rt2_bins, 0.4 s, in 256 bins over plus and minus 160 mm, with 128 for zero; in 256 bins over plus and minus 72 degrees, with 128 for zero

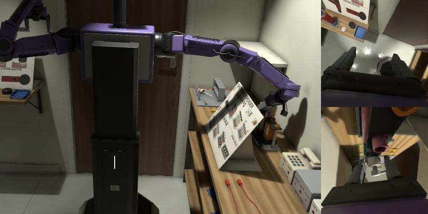R 28 -759 152, 65 25 -72, -36 93 0, 50. L 257 449 453, 41 14 -90, 20 -98 -7, 94. Base. Camera -1521 -147 828, 91 -4 -41, -2 -100 5

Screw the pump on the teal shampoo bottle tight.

0 123 126 135 128 128 128 121 128 128 128 128 128 128 0 128 128 128
